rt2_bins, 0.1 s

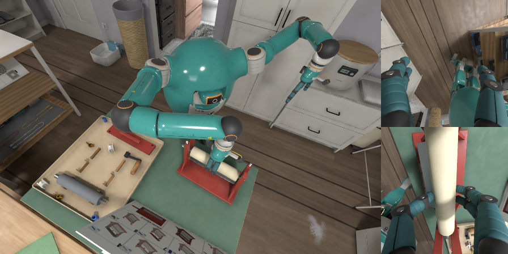R 472 -87 136, -1 -1 -100, 69 -72 0, 37, tips 0 -27 145, 12 27 146, -12 27 146. L 240 420 182, 0 0 -100, 42 -91 0, 126, tips 0 75 145, 12 -74 147, -12 -74 147. Base. Camera 725 -290 782, -55 19 -81, 27 96 5

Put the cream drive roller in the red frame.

0 128 128 127 128 128 128 209 128 128 128 128 128 128 128 128 128 128 128 128 128 128 128 0 128 128 128 128 128 128 128 128 128 128 128 128
